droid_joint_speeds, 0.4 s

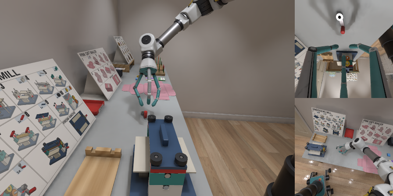R joints 39 87 -81 86 -40 48 10, 408 -423 96, 18 57 -80, -72 63 29, 42, tips 0 -28 200, 24 14 199, -24 13 199. Torso joints 466. Base. Camera 633 127 364, -34 -86 -38, -93 35 5

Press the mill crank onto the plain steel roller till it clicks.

[0.17, -0.01, 0.14, 0.07, -0.86, 0.19, -0.36, 0.76, 0.000, 0.000, 0.000, 0.000, 0.000, 0.000, 0.000, 0.000, 0.000, 0.000, 0.000, 0.000, 0.000]
